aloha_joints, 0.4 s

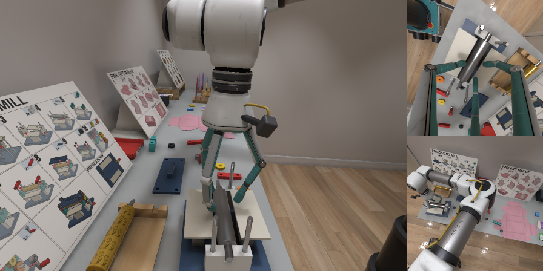R joints 76 46 -96 98 -103 76 -106, 477 -159 106, 0 0 -100, 94 -33 0, 47, tips 0 -33 200, 24 15 199, -24 15 199. Torso joints 459. Base. Camera 633 127 364, -34 -86 -38, -93 35 5
[1.329, 0.797, -1.676, 1.713, -1.793, 1.320, -1.850, 0.27, 0.000, -0.033, 0.200, 0.024, 0.015, 0.199, -0.024, 0.015, 0.199, 0.459, 0.000, 0.000, 0.000]

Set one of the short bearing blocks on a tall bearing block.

[1.339, 0.802, -1.671, 1.724, -1.784, 1.334, -1.847, 0.31, 0.000, -0.033, 0.200, 0.028, 0.016, 0.200, -0.028, 0.016, 0.200, 0.459, 0.000, 0.000, 0.000]
